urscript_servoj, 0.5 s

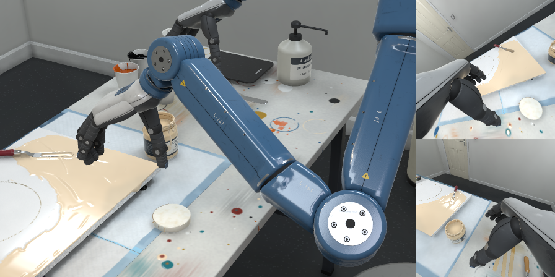R joints 76 35 -95 110 -140 52 -85, 702 49 203, -7 44 -90, 100 8 -4, 135, tips 21 -12 176, 30 145 178, 6 145 178, -18 146 173, -39 141 149. L joints -10 48 20 128 40 -86 26, 561 524 230, 1 0 -100, -98 -22 -1, 125, tips 21 6 177, 30 -140 178, 6 -141 178, -18 -141 173, -40 -143 148. Torso joints 455. Camera -210 1480 1004, 44 -73 -52, -86 -50 -3
servoj([1.3286, 0.6162, -1.6651, 1.9238, -2.4348, 0.9028, -1.4748]) # right
rq_move(2) # right
set_thumb([0.021, -0.012, 0.176]) # right
set_index([0.030, 0.145, 0.178]) # right
set_middle([0.006, 0.145, 0.178]) # right
set_ring([-0.018, 0.146, 0.173]) # right
set_little([-0.039, 0.141, 0.149]) # right
servoj([-0.1705, 0.8301, 0.3538, 2.2345, 0.6937, -1.4925, 0.4611]) # left
rq_move(21) # left
set_thumb([0.021, 0.006, 0.177]) # left
set_index([0.030, -0.140, 0.178]) # left
set_middle([0.006, -0.141, 0.178]) # left
set_ring([-0.018, -0.141, 0.173]) # left
set_little([-0.040, -0.143, 0.148]) # left
set_torso([0.455])

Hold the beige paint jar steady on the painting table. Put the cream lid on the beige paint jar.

servoj([1.0802, 0.6352, -1.5862, 1.7181, -2.5190, 0.3825, -1.4494]) # right
rq_move(3) # right
set_little([-0.039, 0.144, 0.147]) # right
servoj([-0.2004, 0.6797, 0.1461, 2.2863, 0.3411, -1.5108, 0.6857]) # left
rq_move(22) # left
set_thumb([0.022, 0.007, 0.176]) # left
set_index([0.030, -0.139, 0.178]) # left
set_middle([0.006, -0.140, 0.178]) # left
set_ring([-0.018, -0.140, 0.173]) # left
set_little([-0.039, -0.140, 0.149]) # left
